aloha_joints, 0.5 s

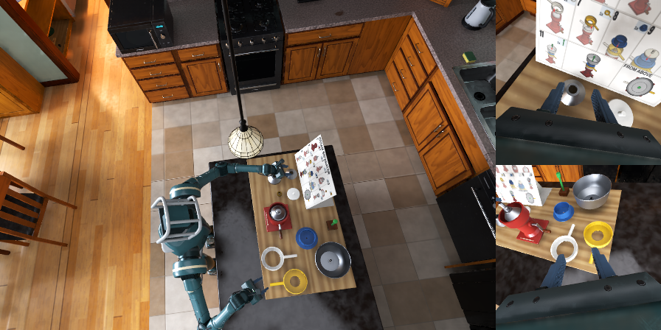R joints 11 65 23 127 -97 87 7, 422 -344 1219, 64 30 -71, 42 -91 -1, 49. L joints 54 35 -41 70 -149 59 31, 709 347 1051, 73 11 -68, 16 -99 0, 52. Torso joints 509. Base. Camera 446 -385 2900, 0 41 -91, 99 -15 -7
[0.946, 0.617, -0.713, 1.214, -2.604, 1.035, 0.536, 0.47, 0.190, 1.128, 0.408, 2.215, -1.700, 1.526, 0.115, 0.45, 0.509, 0.000, 0.000, 0.000]

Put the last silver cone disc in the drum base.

[0.950, 0.607, -0.718, 1.173, -2.619, 1.004, 0.531, 0.47, 0.191, 1.129, 0.407, 2.215, -1.699, 1.525, 0.115, 0.45, 0.509, 0.000, 0.000, 0.000]
